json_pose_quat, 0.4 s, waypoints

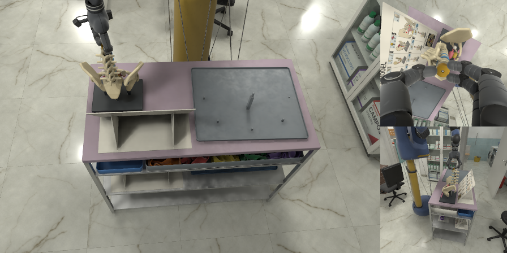R 177 -828 1250, 0 0 -100, -96 29 0, 19, tips 0 -25 158, 15 16 160, -15 17 161. Base. Camera 1013 -1221 2159, -34 38 -86, 67 74 6
{"arm": {"position": [0.177, -0.828, 1.250], "rotation": [0.001, 0.595, -0.804, 0.001], "gripper": 0.019, "thumb": [0.000, -0.025, 0.158], "index": [0.015, 0.016, 0.160], "middle": [-0.015, 0.017, 0.161]}, "base": [0.000, 0.000, 0.000]}

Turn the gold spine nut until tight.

{"arm": {"position": [0.177, -0.826, 1.250], "rotation": [-0.001, 0.239, -0.971, 0.000], "gripper": 0.004, "thumb": [0.000, -0.018, 0.155], "index": [0.015, 0.010, 0.157], "middle": [-0.015, 0.009, 0.157]}}
